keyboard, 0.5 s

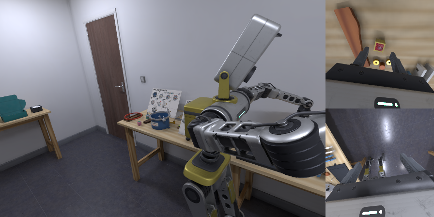R 478 262 259, 0 100 0, -63 0 -77, 110. L 888 611 1044, 0 100 0, 59 1 -81, 60. Base. Camera 699, -3 33 94, 100 9 0

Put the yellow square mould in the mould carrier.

L> a1 f5
